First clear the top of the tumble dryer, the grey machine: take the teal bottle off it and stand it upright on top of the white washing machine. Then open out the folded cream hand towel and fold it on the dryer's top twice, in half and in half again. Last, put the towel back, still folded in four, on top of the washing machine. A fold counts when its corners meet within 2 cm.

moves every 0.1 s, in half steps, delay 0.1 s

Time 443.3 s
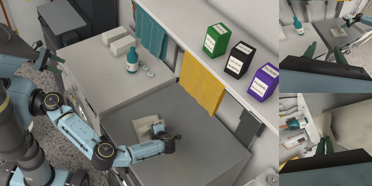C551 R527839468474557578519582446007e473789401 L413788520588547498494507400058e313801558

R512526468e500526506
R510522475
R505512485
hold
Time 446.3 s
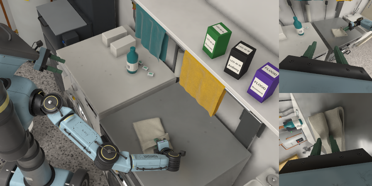C551 R532850453473557577518582446028e474799405 L413788520588547498494507400058e313801558

R512470468495498498500
R512464470487498494500
R511462472480500492500
R508460476476500492500
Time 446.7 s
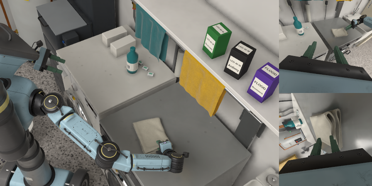C551 R535843446474562574521579442028e475794404 L413788520588547498494507400058e313801558

R507462478476500492500
R505470485480500492500
R505478490488500496500
R502488495495500498500
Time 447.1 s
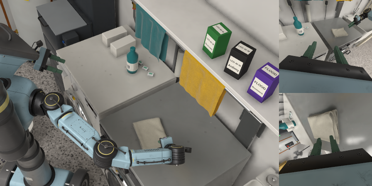C551 R536835442478574564524567430028e474785401 L413788520588547498494507400058e313801558

hold
R500500500500500500500
hold
hold
R498502505497494499500
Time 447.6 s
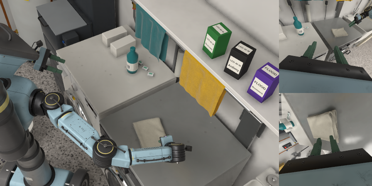C551 R536833440479577561525564428028e474784401 L413788520588547498494507400058e313801558

R495502510496488495503
R492502520493482492500
R490502525490476491505
R489502528490470489500
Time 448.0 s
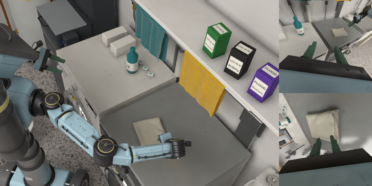C551 R535834444476580555536560428033e474783402 L413788520588547498494507400058e313801558

R489502528489468487500
R488502530487468488500
R488504530487468488504
R490504529489468487500
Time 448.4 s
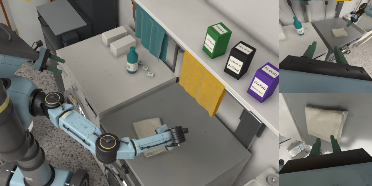C551 R533834450472587541557549434037e476780404 L413788520588547498494507400058e313801558

R491502529489468487500
R491500529487468488500
R490500529487468488504
R490502529489468487500
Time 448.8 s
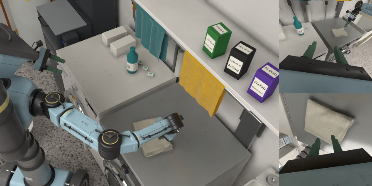C551 R531835456473593526576537446041e479778407 L413788520588547498494507400058e313801558

R491502529489468487500
R490504531490468489500
R489506534491468488504
R489510534493468488500
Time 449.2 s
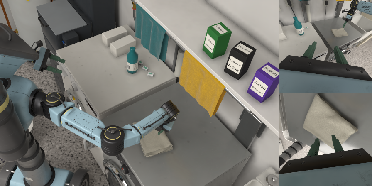C551 R529835463477597512590526464045e481776411 L413788520588547498494507400058e313801558

R489512534495468487500
R490514536495468487500
R488518536498466488500
R486520537500466489500
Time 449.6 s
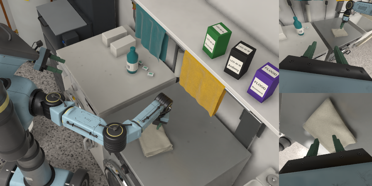C551 R526838470485599503598515487045e483775414 L413788520588547498494507400058e313801558

R486520537500466489504
R488520536500466487500
R489522538500466487500
R488520536500468489500
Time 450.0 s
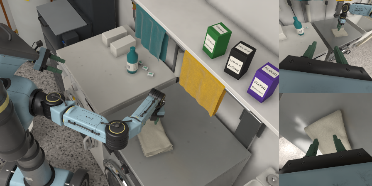C551 R524843479493600500599506513049e485776417 L413788520588547498494507400058e313801558

R488518532501472491500
R491514522502480493500
R495508515500486496500
R496504508
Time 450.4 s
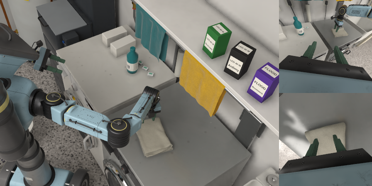C551 R522846485500600500595500531049e487776420 L413788520588547498494507400058e313801558

hold
hold
hold
R503516501
R503532501502500499500
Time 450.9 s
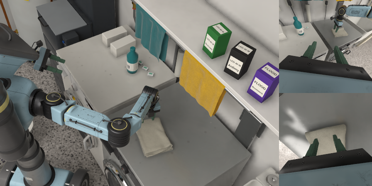C551 R521846485500600500595500532049e487776421 L413788520588547498494507400058e313801558

R503538501
R502534499
R500520500
R500506500
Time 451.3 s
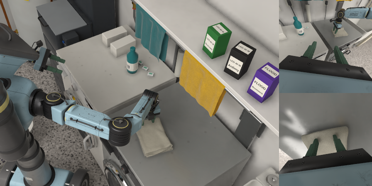C551 R522854485500600500595500533049e488777422 L413788520588547498494507400058e313801558

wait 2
R500502500
R500504500
hold
R500504500
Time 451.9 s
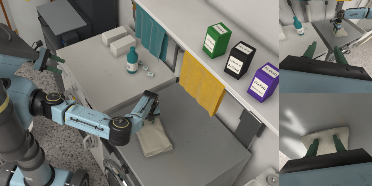C551 R522855486500600501595500533049e488777422 L413788520588547498494507400058e313801558

hold
R500504500
hold
R500504500
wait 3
R500504500500500500490
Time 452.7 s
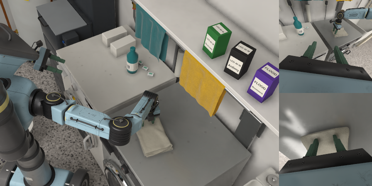C551 R522855486500600501595500532049e488777423 L413788520588547498494507400058e313801558

R500504500500500500490
R500504500500500500490
R500504500500500500490
R500504500500500500490
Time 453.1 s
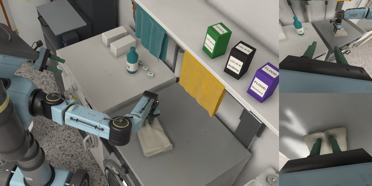C551 R522855486500600501595499532031e488777423 L413788520588547498494507400058e313801558

R500506500500500500490
R500506500500500500490
R500504500500498500490
R500504500501498502492
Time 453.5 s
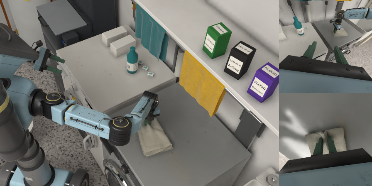C551 R522855486501600501595499532016e488777423 L413788520588547498494507400058e313801558

R500506500499500503492
R500506500498500501493
R500506500500500500493
R500506500500500500493
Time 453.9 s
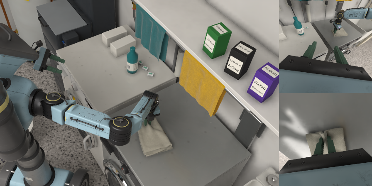C551 R522855486500600500594500533014e488777423 L413788520588547498494507400058e313801558

hold
hold
R497490510
R491478521500498500500
R483466536500494500500
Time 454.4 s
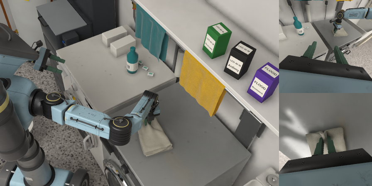C551 R522854486500600500594500533013e488777423 L413788520588547498494507400058e313801558

R478458549500492500500
R469468561500490500500
R462484570500486500500
R457494574500486500500
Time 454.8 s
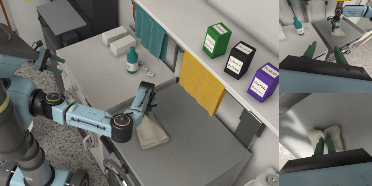C551 R517847496500600500593500538013e490777427 L413788520588547498494507400058e313801558

R454498572500486500500
R452498571500486500500
R449500570501486502500
R449500570501488502500
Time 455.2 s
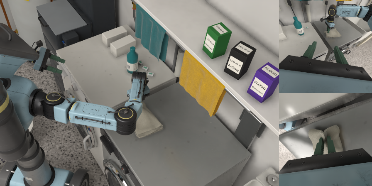C551 R507846512500600500589500546013e494780439 L413788520588547498494507400058e313801558

R449500570500488500500
R448500568500488500500
R448500568500490500500
R448500568500492500500
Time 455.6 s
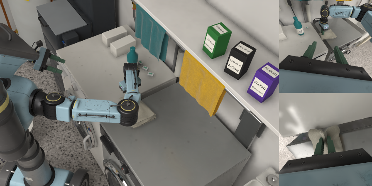C551 R496846527500600500584500553013e495783453 L413788520588547498494507400058e313801558

R448500568500494500500e496508570
R448502568502494499500e492504571
R447500569
R447502569500496500500
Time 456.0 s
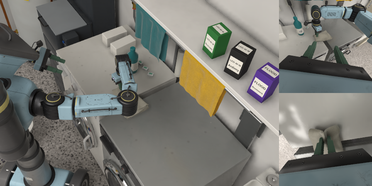C551 R485846542500600500582500557013e494785468 L413788520588547498494507400058e313801558

R447500569
R447500569500496500500
R448500568
R448502566502496499500
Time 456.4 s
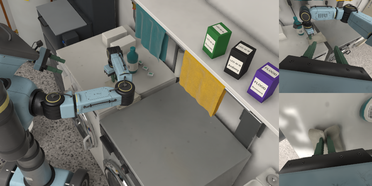C551 R473846557500600500581500558013e490787484 L413788520588547498494507400058e313801558

R448506566502496499500
R451510563
R456516559501496502500
R460522553
